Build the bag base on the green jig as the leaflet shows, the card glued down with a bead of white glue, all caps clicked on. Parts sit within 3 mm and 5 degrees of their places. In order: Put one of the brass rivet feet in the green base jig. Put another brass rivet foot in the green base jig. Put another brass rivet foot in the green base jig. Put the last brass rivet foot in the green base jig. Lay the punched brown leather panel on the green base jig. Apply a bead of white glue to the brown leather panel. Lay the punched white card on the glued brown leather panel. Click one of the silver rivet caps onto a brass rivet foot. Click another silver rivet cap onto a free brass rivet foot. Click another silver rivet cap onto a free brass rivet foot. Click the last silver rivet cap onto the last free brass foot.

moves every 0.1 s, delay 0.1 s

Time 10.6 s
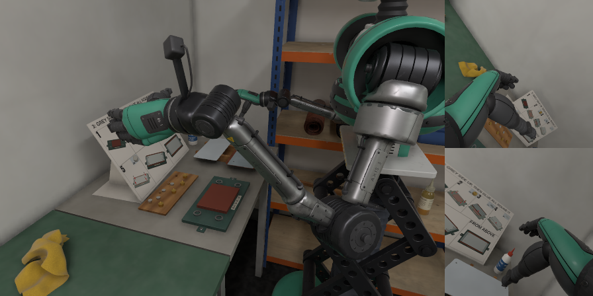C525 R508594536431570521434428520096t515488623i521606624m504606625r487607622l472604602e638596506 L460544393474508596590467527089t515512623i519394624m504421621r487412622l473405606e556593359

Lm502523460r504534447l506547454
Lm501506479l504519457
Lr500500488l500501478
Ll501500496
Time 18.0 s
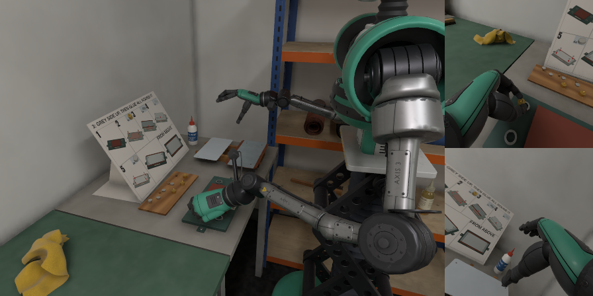C525 R508594536431570521434428520096t515488623i521606624m504606625r487607622l472604602e638596506 L483637432474574562592500538003t515465624i516440625m507455563r490458556l478459551e571591346

L499508504
L500507501
L500504499
hold
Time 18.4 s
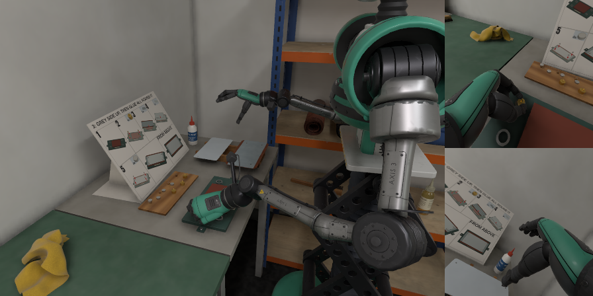C525 R508594536431570521434428520096t515488623i521606624m504606625r487607622l472604602e638596506 L482640434474574562592501539003t515465624i516440625m507455563r490458556l478459551e571592348

L500502500
hold
Lt501492498i501508498
Lt500497499i500503499
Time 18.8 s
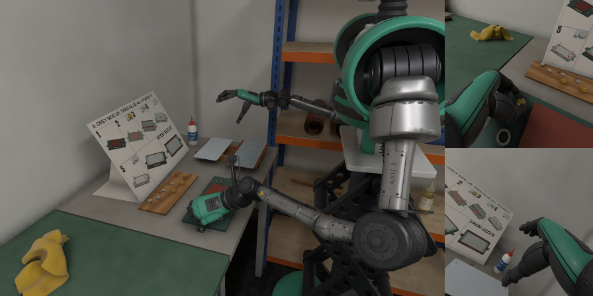C525 R508594536431570521434428520096t515488623i521606624m504606625r487607622l472604602e638596506 L483641434474574562592501539003t515465624i516440625m507455563r490458556l478459551e571592348

L500501500t500501500i500499500
Lt500501500i500499500
L500500500t500502500i500498500
L500499500t500503500i500498500
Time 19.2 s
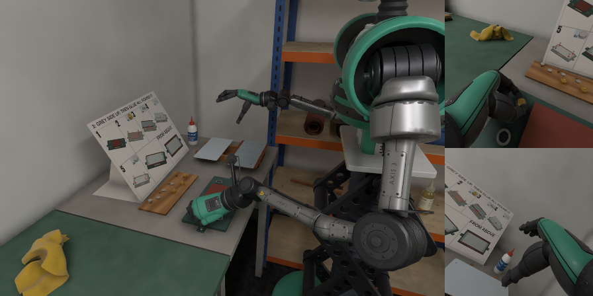C525 R508594536431570521434428520096t515488623i521606624m504606625r487607622l472604602e638596506 L483641434474574562592501539006t516467624i516437625m507455563r490458556l478459551e571592348

L500497500t500504500i500496500
L500489501t500504500i500498500m500500501
L498481504t500504500m500501505r500501504l501502502
L493480518498500499500i500499500m500502507l501502505e484503510
